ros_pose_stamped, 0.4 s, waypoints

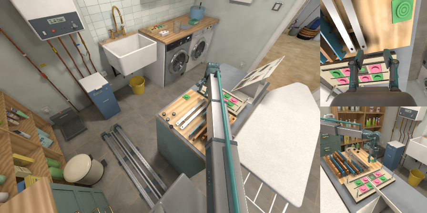R 727 485 932, 0 0 -100, 19 98 -1, 50. Base. Camera 6 225 1613, 42 45 -79, 73 -68 0
pose: {position: {x: 0.7269, y: 0.4853, z: 0.9323}, orientation: {x: -0.094, y: -0.996, z: 0.002, w: 0.001}}
gripper: {position: 0.0503}
base: {forward: 0.0000, left: 0.0000, turn_left: 0.000}

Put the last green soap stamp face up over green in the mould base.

pose: {position: {x: 0.6558, y: 0.5767, z: 0.9057}, orientation: {x: -0.086, y: -0.996, z: -0.002, w: 0.002}}
